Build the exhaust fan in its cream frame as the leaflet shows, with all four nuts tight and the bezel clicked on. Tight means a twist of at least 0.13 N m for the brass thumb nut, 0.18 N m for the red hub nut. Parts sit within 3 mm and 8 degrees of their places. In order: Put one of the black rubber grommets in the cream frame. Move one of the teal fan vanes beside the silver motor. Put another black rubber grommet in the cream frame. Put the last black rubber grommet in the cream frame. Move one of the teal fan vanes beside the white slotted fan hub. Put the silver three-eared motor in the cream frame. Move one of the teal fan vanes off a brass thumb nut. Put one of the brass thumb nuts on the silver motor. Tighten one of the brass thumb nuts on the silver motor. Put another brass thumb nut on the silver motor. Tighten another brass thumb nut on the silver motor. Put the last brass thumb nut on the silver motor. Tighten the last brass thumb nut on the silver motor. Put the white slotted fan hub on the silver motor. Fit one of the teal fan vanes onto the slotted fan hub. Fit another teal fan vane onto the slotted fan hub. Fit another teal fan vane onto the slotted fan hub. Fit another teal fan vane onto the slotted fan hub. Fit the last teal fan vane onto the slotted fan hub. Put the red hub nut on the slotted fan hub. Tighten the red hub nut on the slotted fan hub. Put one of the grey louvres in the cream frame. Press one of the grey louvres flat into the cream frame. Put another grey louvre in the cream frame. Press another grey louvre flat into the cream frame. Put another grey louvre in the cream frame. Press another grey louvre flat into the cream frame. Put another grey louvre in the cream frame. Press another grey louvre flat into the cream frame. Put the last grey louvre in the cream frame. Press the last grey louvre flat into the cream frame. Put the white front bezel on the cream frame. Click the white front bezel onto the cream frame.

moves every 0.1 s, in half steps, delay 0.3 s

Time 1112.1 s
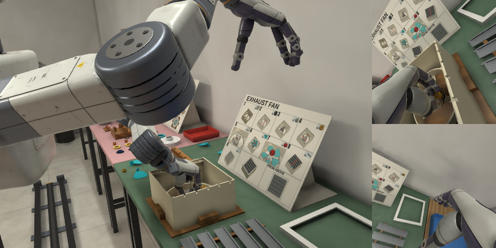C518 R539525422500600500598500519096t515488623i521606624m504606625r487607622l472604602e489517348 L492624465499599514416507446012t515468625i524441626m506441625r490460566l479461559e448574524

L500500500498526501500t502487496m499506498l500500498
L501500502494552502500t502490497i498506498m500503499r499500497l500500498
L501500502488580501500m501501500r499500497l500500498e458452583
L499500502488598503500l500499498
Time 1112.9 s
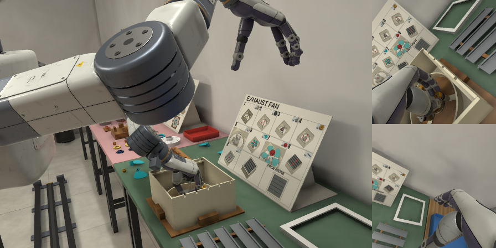C518 R539525422500600500598500519096t515488623i521606624m504606625r487607622l472604602e489516348 L492624465503600509401504491010t516466624i523440625m506443624r490460559l479460553e441566538

L496500499501598496500t501486495r500498499e506422517
L495500497504590493500
L495500497508578490500e540412486
L495500497507566488500
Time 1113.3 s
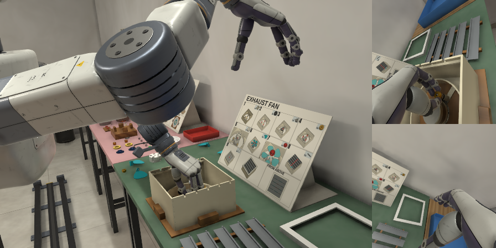C518 R539525422500600500598500519096t515488623i521606624m504606625r487607622l472604602e489516348 L492624465507600504419503559009t514465624i525440626m506443625r490459557l478459551e434553549

L496502499509558487500t504486496i497510497m500506498
L496502501509552487500e523466484
L496502501506536492500t504488497i498509497m500504499
L496502501t503486495i498510496
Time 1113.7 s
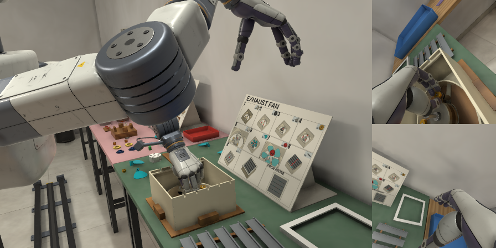C518 R539525422500600500598500519096t515488623i521606624m504606625r487607622l472604602e489517348 L492624465515599502461504592009t513465624i525441626m506443625r490457556l478458551e440537548

Lt503485495i498511496m500504498
hold
hold
Re500500500 L496502499501492502500t501493498i499506498m500502499e497504503
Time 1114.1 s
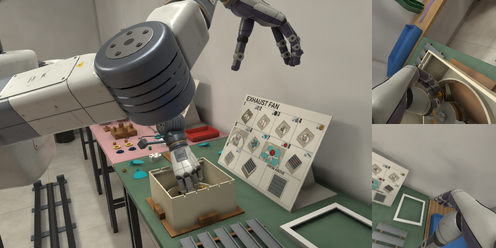C518 R539525421500600500598500519096t515488623i521606624m504606625r487607622l472604602e489517348 L493623465522598501486502599009t515466624i524441626m506444625r490457556l478458551e443533546

L496502501499480504500t500499500i500499500m500500501
L498502501496464509500t500502500i500498500m500498500
L498502501493452512500t501504500i500496500m500496500
L498502499491446515500t501506500i500495500m500493500r500501502l500501501
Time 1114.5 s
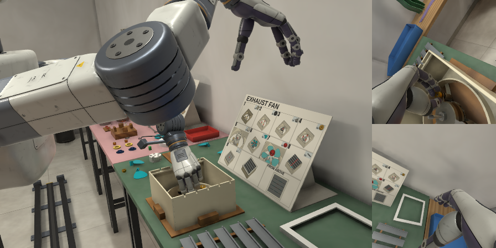C518 R539525421500600500598500519096t515488623i521606624m504606625r487607622l472604602e489517348 L492624465521598502482502598009t514466624i524440626m506443625r490457556l478458551e442533546

L500502500491440515500m500492500r500503503l500500503
L502502499492430510500t500502500i500498500m500493500r500502506l500501503
L504500501493418506500m500498500r500501504l501502506
L504498501495406503500m500501500r500500503e480584493
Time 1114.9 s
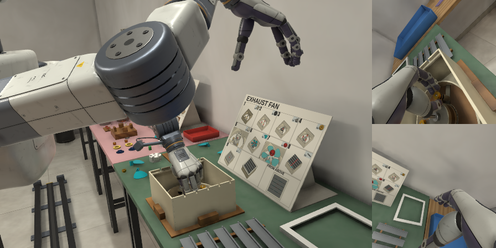C518 R539525421500600500598500519096t515488623i521606624m504606625r487607622l472604602e489517348 L492624465512599502453504588020t515471624i524435626m506437625r490458557l478459552e440538548

L504498501498394501500r500500502l500500503
L503498497501388498500r500500502l500500502e532574446
L503498495505386497500r500500502
L505498495510386497500r500500502
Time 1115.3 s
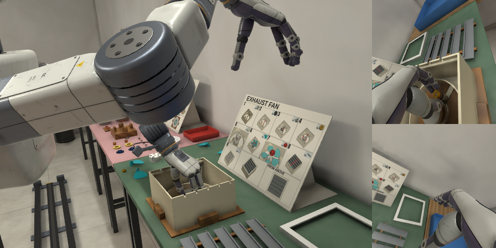C518 R539525422500600500598500519096t515488623i521606624m504606625r487607622l472604602e489517348 L492624465505600503413503549023t515472624i524434626m506434625r490460562l479461558e434553549

L503500495514384496500r500500502e565568386
L501500496514406496500
L501498496510448497500
L500498500
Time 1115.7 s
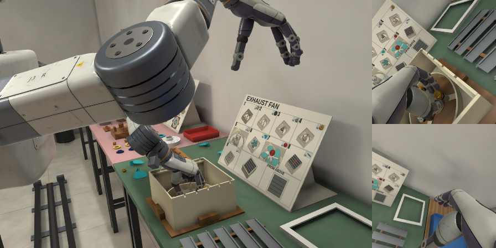C518 R539525422500600500598500519096t515488623i521606624m504606625r487607622l472604602e489517348 L492624465501600509403504475023t515472624i524434626m506435625r490460565l478461559e441567537

hold
hold
hold
hold
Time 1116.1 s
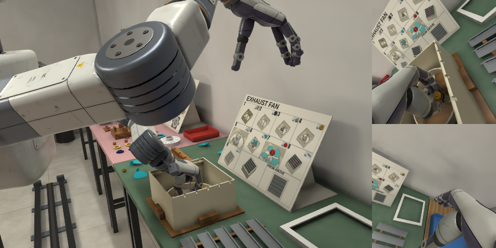C518 R539525421500600500598500519096t515488623i521606624m504606625r487607622l472604602e489517348 L492624465499599514416507446023t515472624i524434626m506435625r490460566l478461559e448574524

Lt500495500i500507499m500504500
hold
Lt500495500m500504500
Lt500496500i499500500m500504500
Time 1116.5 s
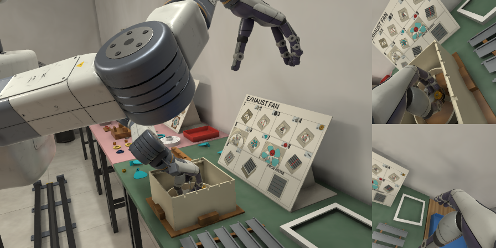C518 R539525421500600500598500519096t515488623i521606624m504606625r487607622l472604602e489517348 L492624465499599514416507446022t515472624i524435626m506435625r490460566l478461559e448574524

Lt500501500m500504500
Lt500501500m500505500
Lm500505500
Lt500497499m500501499
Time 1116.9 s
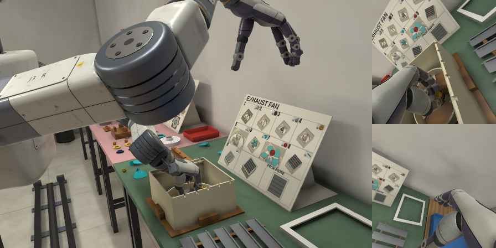C518 R539525422500600500598500519096t515488623i521606624m504606625r487607622l472604602e489517348 L492624465499599514416507446013t515467625i524439625m506440625r490460566l478461559e448574524

L500500500498512501500t501491498i500504499m500502498r500500499l501500499
L498500501496534501500t501490497m500502498r500500497l501500497
L499500502492560502500t501492498e473464563
L499500504488584501500t500492498i499504499m500504499r500500497
L501500504488600501500t500490497i499505498m500504498r500500497l500500498e444438595
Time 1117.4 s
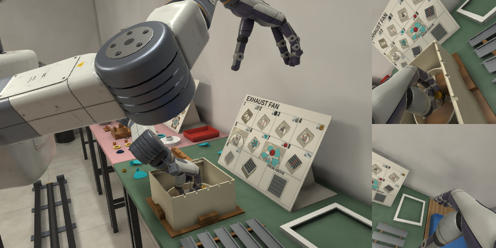C518 R539525422500600500598500519096t515488623i521606624m504606625r487607622l472604602e489517348 L492624465499599514415507448012t515467624i523439625m506443625r490460566l478461559e448574525

L499500502492606502500t500488496i499506498m500505498l501499498
L498500501496608501500t500487496r500500497l501499498
L498500501498608501500t500486496i499507498m499506498r500500497l500499498e472424551
L498498501499604498500l500500498
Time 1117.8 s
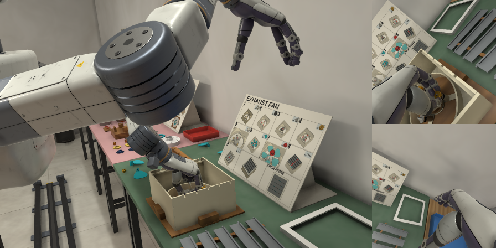C518 R539525422500600500598500519096t515488623i521606624m504606625r487607622l472604602e489517348 L492624465503600507400504495010t516466624i524440625m506443625r490460562l479461556e440565539

L496498499503596495500r500499498l500500498
L495500497504586491500l500499498e530416494
L497500497507572488500
L496500499507562488500m501507496r499499499
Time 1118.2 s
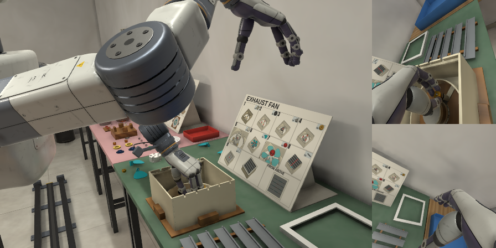C518 R539525422500600500598500519096t515488623i521606624m504606625r487607622l472604602e489517348 L492624465507600504422503563008t515464624i524440625m506443625r490460558l479459553e435551550

L496500499509556487500t502489496i498505498m501506497
L498500501509548487500t502491496m500505497r499499499e515478488
L496500499506530492500t501489496m500506497r500498499
L496500501501514498500t500490497m500504499
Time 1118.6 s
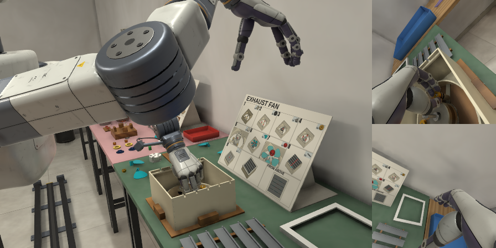C518 R539525422500600500598500519096t515488623i521606624m504606625r487607622l472604602e489517348 L492624465515599502463504593008t514465624i524441625m505443625r490459557l478459551e441536547

Li500505499m500503499
Lt500489497m500504498
Lt500488496i499506498m500505497
L498500499501494502500t500495498i499503499m500503499e497504503
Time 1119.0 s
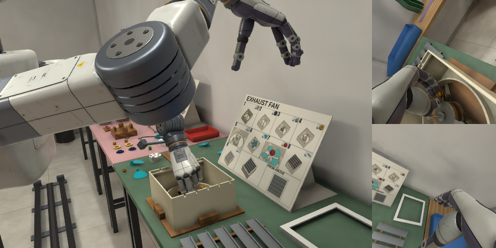C518 R539525422500600500598500519096t515488623i521606624m504606625r487607622l472604602e489516348 L492624465522598502485502599009t515465624i523440625m506443625r490457556l478458551e442533546

L498500499499486502500t500501500i499499500m500500501e497502503
L498500501496472507500t500502500i500497500m500497501
L498500501493456512500t501504500i500495500m500495500
L500500500491444515500i500496500
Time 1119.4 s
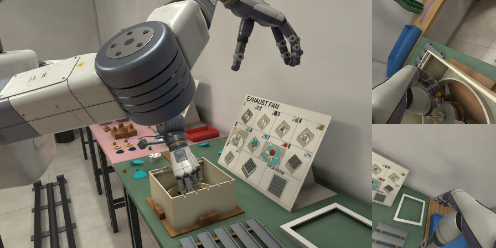C518 R539525421500600500598500519096t515488623i521606624m504606625r487607622l472604602e489517348 L492624465521598502485502599009t515465624i524440625m506443625r490457556l478458551e442534546

L502500499491440515500i500498500
L502500501493430512500t500501500m500499500
L502500501494418508500i500501500
L502500501495408503500
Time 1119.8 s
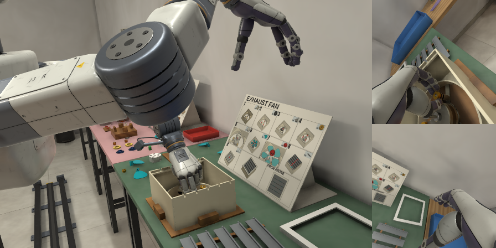C518 R539525421500600500598500519096t515488623i521606624m504606625r487607622l472604602e489517349 L492624465514599502460504592018t515469624i524436625m506438625r490457556l478458551e440537548

L504498499498398501500e498582476
L503498497502390499500
L503498497505386497500e547572428
L503502495508384498500m500498500r500501501l500501501
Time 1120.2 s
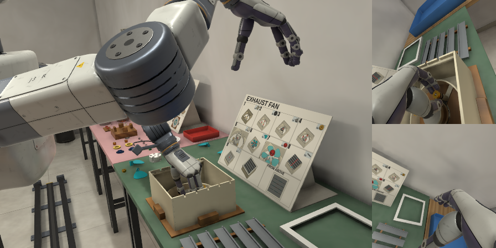C518 R539525422500600500598500519096t515488623i521606624m504606625r487607622l472604602e489517348 L492624465506600503419503559019t516470624i524436625m506437626r490457556l478458551e434553550

L503500495514386496500t500501500i500499500r500500503l501502503e566566390
L501500496514400498500r500501504l500502505
L499498496512440499500r500503504l500501503
Lr500502505l500500502
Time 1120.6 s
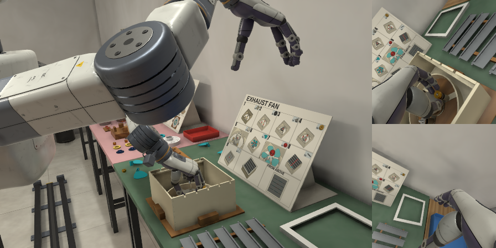C518 R539525422500600500598500519096t515488623i521606624m504606625r487607622l472604602e489517348 L492624465503600507401504488019t516470624i524436625m506437625r490457556l478459551e440567538

Lr500501505l501500502
hold
Lt500497500i500503500m500504500r500500503l500500504
Lt500496500i500504500m500505500
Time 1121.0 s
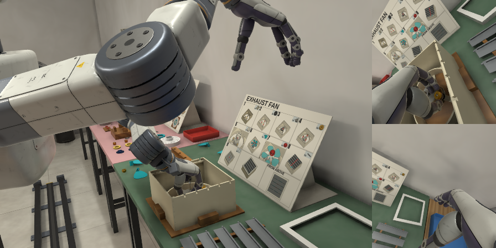C518 R539525421500600500598500519096t515488623i521606624m504606625r487607622l472604602e489517348 L492624465499599514416507446021t515471624i524435625m506435625r490460562l478461555e447575524

Li500504500m500505500l500500502
Lt499497500i500504500m500505500
L500500500t499497500i500505500m500505500
Lt500501500i500499500m500505500
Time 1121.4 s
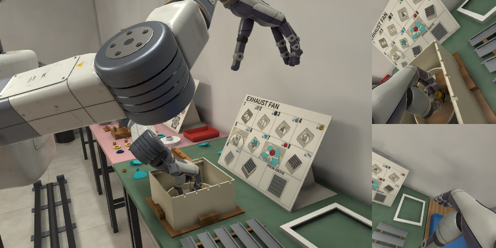C518 R539525422500600500598500519096t515488623i521606624m504606625r487607622l472604602e489517348 L492624465499599515416507446017t516469624i524438625m506438626r490460566l478461559e448575524

L500500500500502500500t500499499i500502499m500501499
L500500500498518499500t501492498i499504499m500503498r500500499l500500499
L498500501494540500500t501488497i499507498m500504497r500500497l501500497
L498500501490568501500m500505498e468458574
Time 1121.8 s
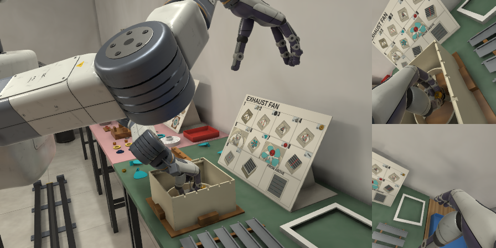C518 R539525422500600500598500519096t515488623i521606624m504606625r487607622l472604602e489517348 L492624465499599515416507446012t515468624i524440626m506443626r490460566l478461560e448575524

L499500502488590503500r500500497l501499497
L499500502490604503500i499507498r500500497l501500498
L498500501492608502500t501489497r500500497l500500498e445432582
L496500501496608501500t501488496i498508497m500505497r500500497l500500498
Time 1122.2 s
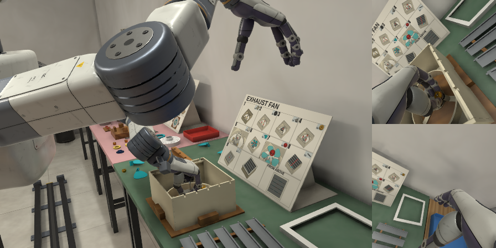C518 R539525421500600500598500519096t515488623i521606624m504606625r487607622l472604602e489517348 L492624465502599512406505467010t515466624i524440626m506443625r490460564l479461557e444571531

L496500501498606501500t501486495i498509497m500506497r500500497l500500498
L496500499501600498500m500507497l500499498e500420525
L495500497502592493500i498510497r500499498l500499498
L495500497506582490500t500488496r500499498l500499498
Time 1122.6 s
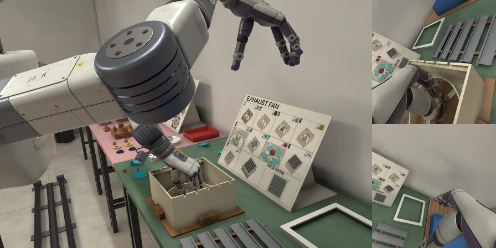C518 R539525422500600500598500519096t515488623i521606624m504606625r487607622l472604602e489516348 L492624465505600505407503536009t516465624i524440626m506443625r490460561l479460555e435558547

L495500497508570490500
L494500500509562487500
L494500500509556487500r499499499l500499499e525456483
L496500501508544490500
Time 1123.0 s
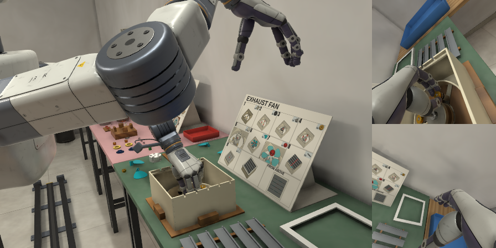C518 R539525422500600500598500519096t515488623i521606624m504606625r487607622l472604602e489517348 L492624465512599502447504585008t516465624i524440626m506443625r490459558l479459552e437542549

hold
L496502501502508499500r500498499
hold
hold
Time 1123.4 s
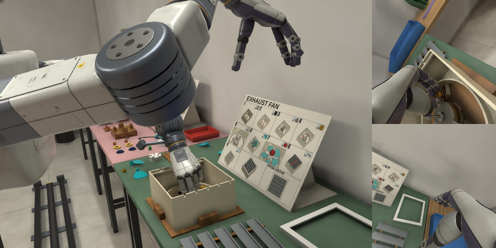C518 R539525421500600500598500519096t515488623i521606624m504606625r487607622l472604602e489517348 L492624465521598502482502598008t516465624i524440626m506444625r490459556l478458551e442533546

L496502501499492502500t500493498i499505499m500503499e498502501
Re499500498 L498502501497482505500t500499500i500499500m500500501r500501500e495508505
L498502501495464512500t500502500i500498500m500498500
L498502501493450514500t500504500i500496500m500496500
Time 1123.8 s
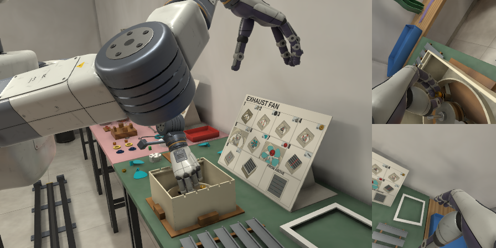C518 R539525421500600500598500519096t515488623i521606624m504606625r487607622l472604602e489517348 L492624465522598501485502599008t516465624i524440626m506444625r490457556l478458551e442533546

L498502501492442517500t500505500i500495500m500492499r500501502l500501501
L500502500491436515500t500505500m500492499r500501504l501503503
L502500499492426510500t500502500i500498499m500493499l500501504
L502500499493414506500i500500499m500498500r500501506l500501503
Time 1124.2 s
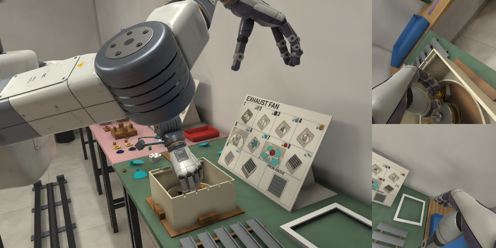C518 R539525421500600500598500519096t515488623i521606624m504606625r487607622l472604602e488517348 L492624465516599502466504594014t516468624i524438626m506441626r490458556l478458551e441536548

L502500501497402503500m500501500l500499504
L504498499498392501500r500500504l501501505e509580465
L505498497502388499500m500501500r500500502
L505498495506386498500r500500502
